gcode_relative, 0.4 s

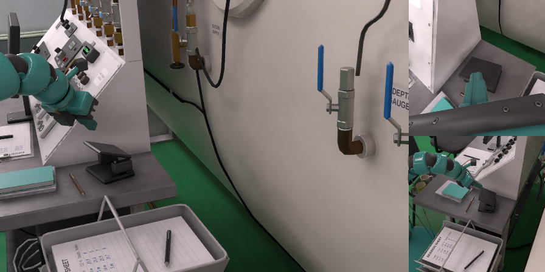R 557 109 145, 48 51 -72, 73 -68 0, 0. Camera 420 -1136 542, 30 89 -34, 94 -33 -5

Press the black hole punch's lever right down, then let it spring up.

G91 G1 X9.7 Y15.5 Z-15.6 A0.0 B0.0 C0.0 S1.3
